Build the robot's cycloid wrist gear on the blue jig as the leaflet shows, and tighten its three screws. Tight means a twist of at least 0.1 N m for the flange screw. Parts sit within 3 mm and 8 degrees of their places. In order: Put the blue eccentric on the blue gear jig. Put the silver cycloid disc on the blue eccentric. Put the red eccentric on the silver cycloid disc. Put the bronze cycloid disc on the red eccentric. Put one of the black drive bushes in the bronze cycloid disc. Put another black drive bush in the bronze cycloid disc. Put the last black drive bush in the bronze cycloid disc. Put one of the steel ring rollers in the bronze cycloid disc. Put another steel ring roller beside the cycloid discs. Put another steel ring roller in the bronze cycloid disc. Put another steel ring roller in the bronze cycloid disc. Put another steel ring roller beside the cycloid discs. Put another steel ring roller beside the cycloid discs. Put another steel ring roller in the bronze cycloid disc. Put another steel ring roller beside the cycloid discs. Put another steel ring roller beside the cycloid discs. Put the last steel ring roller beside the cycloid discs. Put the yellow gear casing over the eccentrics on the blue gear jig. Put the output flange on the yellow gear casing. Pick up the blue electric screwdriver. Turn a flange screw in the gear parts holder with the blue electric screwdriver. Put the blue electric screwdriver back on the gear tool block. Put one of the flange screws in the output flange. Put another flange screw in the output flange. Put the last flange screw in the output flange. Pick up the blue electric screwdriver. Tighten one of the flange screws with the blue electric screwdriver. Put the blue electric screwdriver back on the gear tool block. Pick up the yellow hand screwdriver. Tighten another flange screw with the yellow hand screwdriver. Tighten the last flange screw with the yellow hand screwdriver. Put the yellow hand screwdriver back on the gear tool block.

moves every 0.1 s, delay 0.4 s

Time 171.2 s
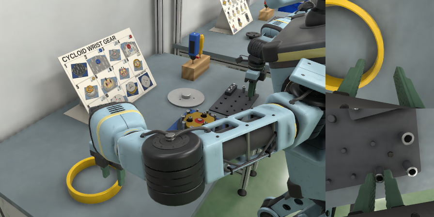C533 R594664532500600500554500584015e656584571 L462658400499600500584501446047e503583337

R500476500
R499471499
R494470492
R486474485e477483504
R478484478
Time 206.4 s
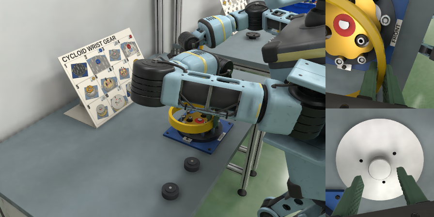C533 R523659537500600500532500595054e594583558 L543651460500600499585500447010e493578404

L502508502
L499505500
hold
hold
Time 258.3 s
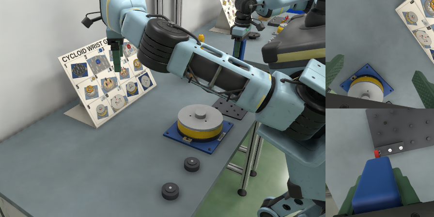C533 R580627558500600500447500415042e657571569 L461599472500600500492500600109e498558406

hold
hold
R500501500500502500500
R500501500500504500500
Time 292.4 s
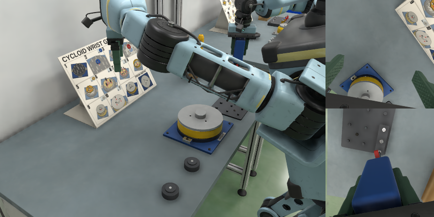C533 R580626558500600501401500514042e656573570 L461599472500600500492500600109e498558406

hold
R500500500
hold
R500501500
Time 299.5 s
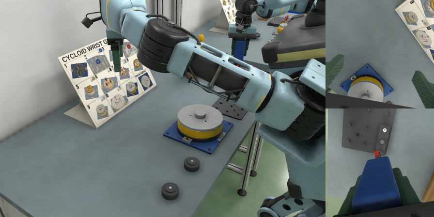C533 R581627557500600501401500514042e657574570 L461599472500600500492500600109e498558406

hold
hold
hold
R500499500
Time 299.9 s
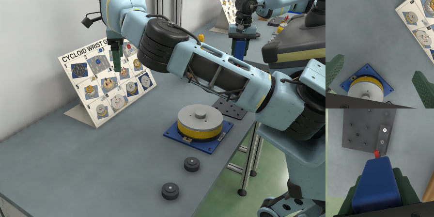C533 R581627557500600501401500514042e657574570 L461599472500600500492500600109e498558406

R500498500
hold
R499497499
hold
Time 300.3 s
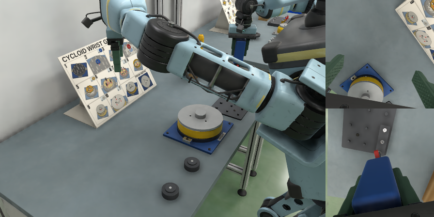C533 R581627557500600501401500514042e657574570 L461599472500600500492500600109e498558406

R499498499
R499499499
hold
hold
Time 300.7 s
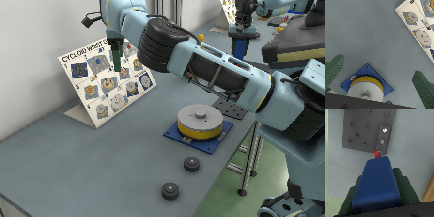C533 R581626557500600501401500514042e657573570 L461599472500600500492500600109e498558406

hold
hold
R500500500
hold
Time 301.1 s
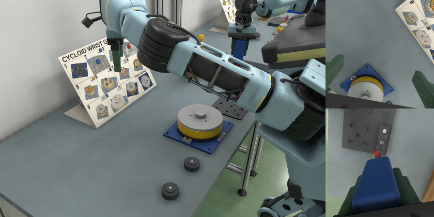C533 R580626557500600501401500514042e656573570 L461599472500600500492500600109e498558406

R500501500
hold
R500501499
hold
R500501500
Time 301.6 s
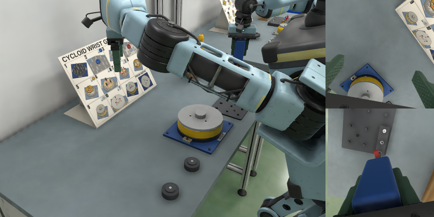C533 R580626557500600501401500514042e656573570 L461599472500600500492500600109e498558406

R500501500
hold
hold
R500500500
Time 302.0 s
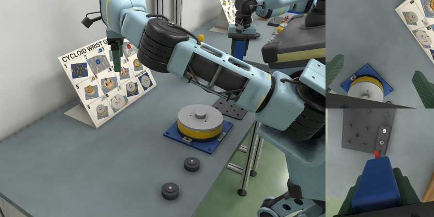C533 R580627557500600501401500514042e656573570 L461599472500600500492500600109e498558406

hold
hold
hold
hold
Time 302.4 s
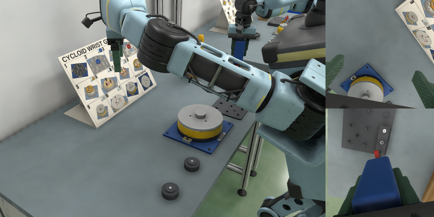C533 R580627557500600501401500514042e656573570 L461599472500600500492500600109e498558406

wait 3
R500499500
R500498499
R499497500
hold
hold
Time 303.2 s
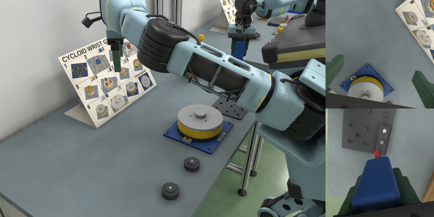C533 R580627557500600501401500514042e656573570 L461599472500600500492500600109e498558406

R499499500
hold
hold
hold
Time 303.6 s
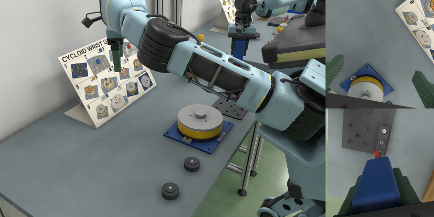C533 R580626557500600501401500514042e656573570 L461599472500600500492500600109e498558406

hold
R500500500
hold
R500501501
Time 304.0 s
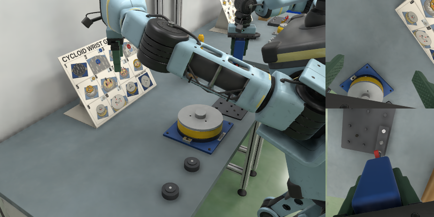C533 R580626557500600501401500514042e656573570 L461599472500600500492500600109e498558406

hold
R501501500
hold
hold
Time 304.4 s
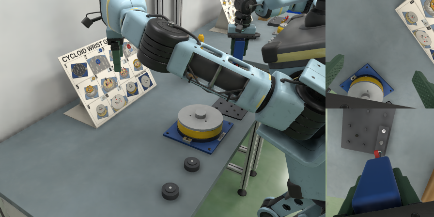C533 R580626557500600501401500514042e656573570 L461599472500600500492500600109e498558406

R500501500
hold
hold
R500500500
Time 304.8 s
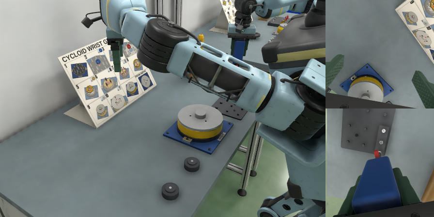C533 R580627557500600501401500514042e656574570 L461599472500600500492500600109e498558406

hold
hold
hold
hold
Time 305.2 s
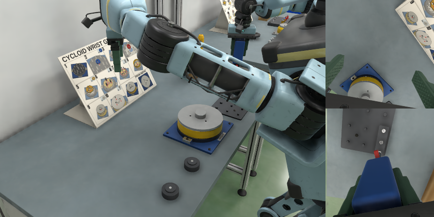C533 R580627557500600501401500514042e656574570 L461599472500600500492500600109e498558406

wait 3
R500499500
R500498500
hold
hold
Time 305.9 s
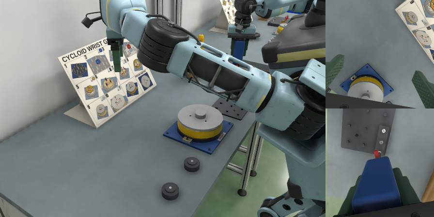C533 R580627557500600501401500514042e656574570 L461599472500600500492500600109e498558406

R500498500
hold
hold
R500499501
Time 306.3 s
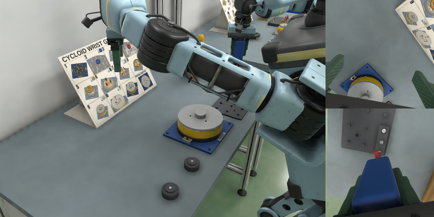C533 R580627557500600501401500514042e656573570 L461599472500600500492500600109e498558406

hold
hold
hold
R500500499
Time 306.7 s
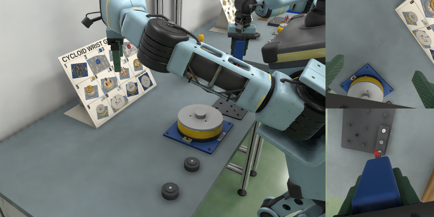C533 R580626558500600501401500514042e656573570 L461599472500600500492500600109e498558406

R500501499
R500501500
R500501500
hold
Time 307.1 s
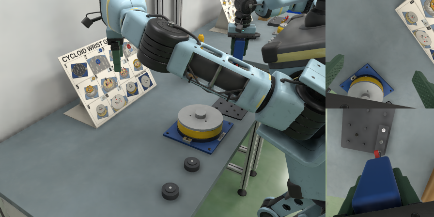C533 R580626558500600501401500514042e656573570 L461599472500600500492500600109e498558406

hold
hold
hold
hold
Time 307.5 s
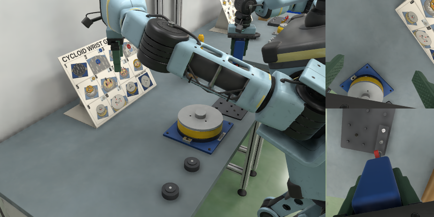C533 R580627557500600501401500514042e656574570 L461599472500600500492500600109e498558406

hold
R500500500
hold
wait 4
R500499500
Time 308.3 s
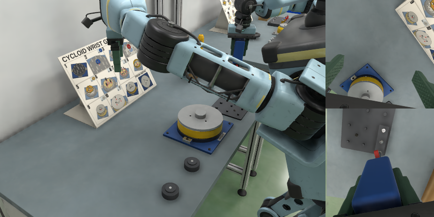C533 R580627557500600501401500514042e656574570 L461599472500600500492500600109e498558406

hold
R499498500
R500497500
hold
R500499501
R500499501
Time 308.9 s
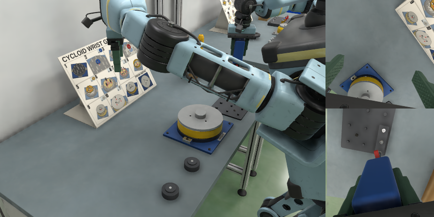C533 R580627558500600501401500514042e656574570 L461599472500600500492500600109e498558406

R500499501
hold
hold
hold
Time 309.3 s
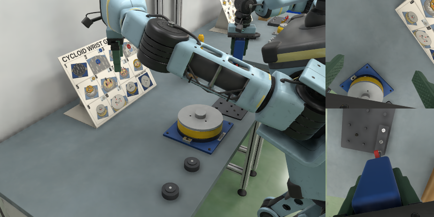C533 R580626558500600501401500514042e656574570 L461599472500600500492500600109e498558406

hold
R501500500
R501501500
R500501500
R500501500
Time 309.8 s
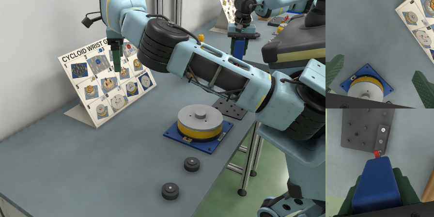C533 R580626558500600501401500514042e656574570 L461599472500600500492500600109e498558406

hold
hold
R500501500
hold
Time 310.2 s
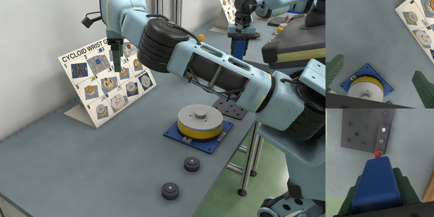C533 R580627558500600501401500514042e656574570 L461599472500600500492500600109e498558406

hold
hold
R500500500
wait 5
R500499500
hold
R500498500
hold
R500498500
R500498501
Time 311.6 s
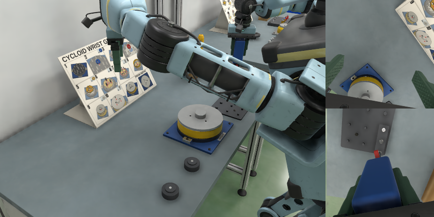C533 R580627558500600501401500514042e656574570 L461599472500600500492500600109e498558406

hold
hold
hold
hold
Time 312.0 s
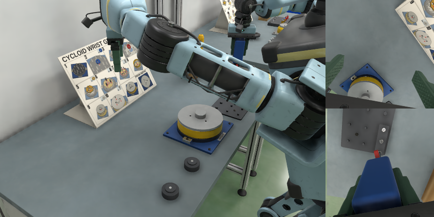C533 R580626558500600501401500514042e656574570 L461599472500600500492500600109e498558406

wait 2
R500500500
R500501500
hold
R500501500
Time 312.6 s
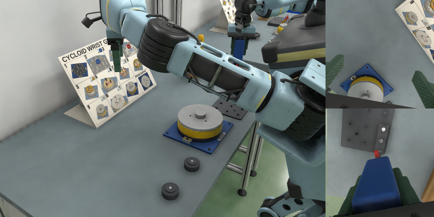C533 R580626558500600501401500514042e656574570 L461599472500600500492500600109e498558406

R500501500
hold
hold
hold
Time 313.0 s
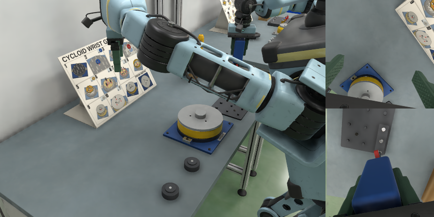C533 R580627558500600500401500514042e656574570 L461599472500600500492500600109e498558406

R500501500
hold
hold
R500500500
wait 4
R500499500
hold
R500498500
hold
R501498500
hold
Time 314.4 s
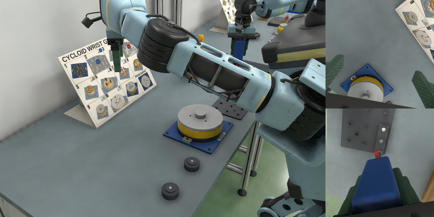C533 R580627558500600501401500514042e656574570 L461599472500600500492500600109e498558406

R501498500
hold
R501499500
hold
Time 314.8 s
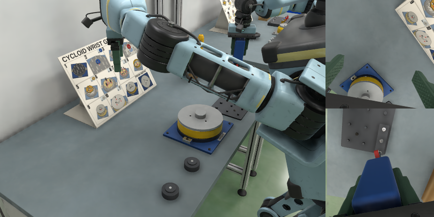C533 R581626558500600501401500514042e657574570 L461599472500600500492500600109e498558406

hold
hold
R500500500
R500501500
